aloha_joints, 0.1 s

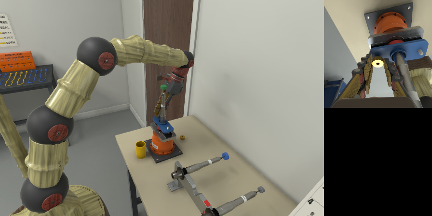R joints -11 19 17 72 11 94 26, 557 162 1017, -39 12 -91, -28 -96 0, 26. Torso joints 58. Camera 130 -501 1506, 47 72 -51, 84 -54 2
[-0.200, 0.326, 0.299, 1.252, 0.194, 1.634, 0.462, 0.20, 0.058]

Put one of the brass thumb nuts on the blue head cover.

[-0.204, 0.330, 0.298, 1.248, 0.192, 1.636, 0.458, 0.31, 0.058]
